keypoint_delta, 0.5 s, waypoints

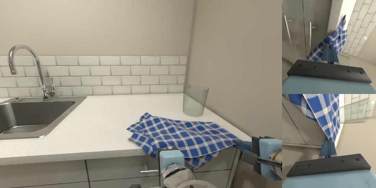R 339 287 350, -2 35 94, -1 -94 35, 3. L 60 289 302, -8 39 92, -4 -92 39, 3. Camera 1202, 0 29 96, 100 0 0

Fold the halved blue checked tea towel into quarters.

R500500500500496502500504499 L500474504500504498500495501
